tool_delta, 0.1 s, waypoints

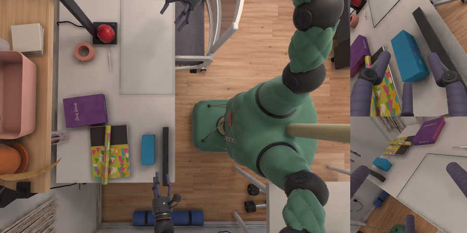R -1 775 411, -63 25 -73, -76 -2 65, 102. L -52 854 -245, -11 55 82, 96 26 -4, 56. Camera 1761, 2 100 3, 100 -2 0

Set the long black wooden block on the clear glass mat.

R500500500500500500500 L493520545485490526499
